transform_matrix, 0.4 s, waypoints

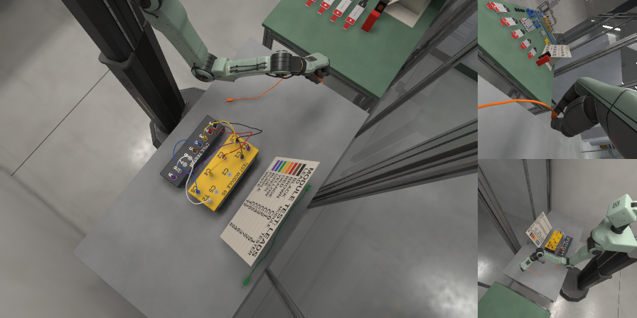R 663 92 209, 48 -8 -88, 51 83 20, 0, tips 17 46 148, 22 72 151, 8 54 76, -14 52 67. Base. Camera 517 -562 1289, -6 21 -98, 96 29 0
matrix: -0.713 0.515 0.476 0.663 0.546 0.834 -0.084 0.092 -0.440 0.200 -0.876 0.209; gripper: 0.000; thumb: 0.017 0.046 0.148; index: 0.022 0.072 0.151; middle: 0.008 0.054 0.076; ring: -0.014 0.052 0.067
base: 0.000 0.000 0.000

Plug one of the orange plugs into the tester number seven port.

matrix: -0.706 0.569 0.422 0.636 0.602 0.796 -0.065 0.129 -0.373 0.208 -0.904 0.220; thumb: 0.027 0.081 0.131; index: 0.028 0.036 0.134; middle: 0.008 0.053 0.075; ring: -0.014 0.051 0.067
